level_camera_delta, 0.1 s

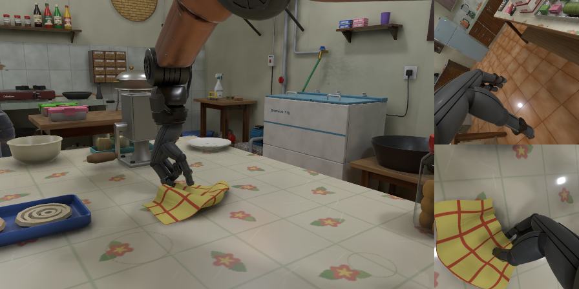R -60 207 616, 58 76 -28, -70 65 31, 6, tips 13 26 104, 13 54 105, 5 37 62, -8 34 55. L -58 -10 -228, 0 100 0, 82 0 57, 81, tips 13 10 103, 18 -89 104, 3 -89 105, -11 -90 102. Camera 232, 0 21 98, 100 -1 0

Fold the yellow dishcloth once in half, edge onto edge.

R498500501500500500495t499504500i500496500m500500499r500500500 L500500500
